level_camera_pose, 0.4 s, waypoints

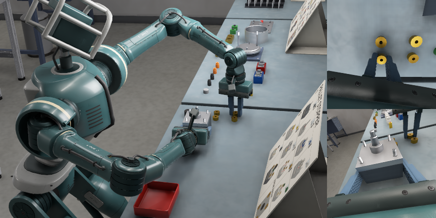R 46 917 1609, 22 29 93, 97 0 -23, 84. L 196 926 1731, 0 100 0, -88 0 47, 20. Base. Camera 943, -3 46 89, 100 7 0
R512729652522529593597500477084 L549731683500600500412500547020 B500500500

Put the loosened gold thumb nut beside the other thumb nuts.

R511729652523529593597500476074 L549731683500600500412500548035
